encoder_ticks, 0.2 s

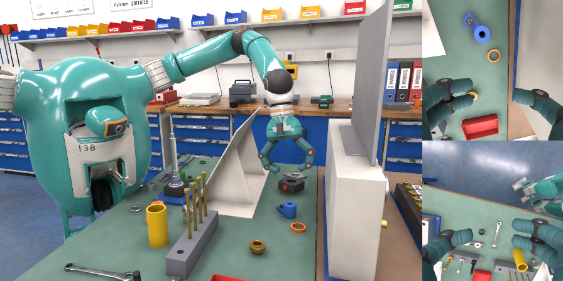R joints 90 90 -55 126 115 -99 -87, 323 -279 307, -1 0 -100, -84 54 0, 47, tips 0 -33 130, 12 31 131, -12 31 131. L joints 113 79 -123 93 -72 51 59, 520 391 163, 23 -3 -97, 82 54 18, 48, tips 0 33 130, 12 -32 131, -12 -32 131. Torso joints 484. Base. Camera 1056 -147 457, -84 48 -26, 51 86 -4
3066,3076,1424,3486,3353,924,1058,47,0,-33,130,12,31,131,-12,31,131,3337,2951,652,3106,1234,2630,2714,48,0,33,130,12,-32,131,-12,-32,131,484,0,0,2048

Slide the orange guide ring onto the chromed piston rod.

3068,3077,1426,3487,3355,923,1059,47,0,-32,130,12,31,131,-12,31,131,3301,2928,637,3082,1232,2569,2906,48,0,34,130,12,-33,130,-12,-31,131,484,0,0,2048
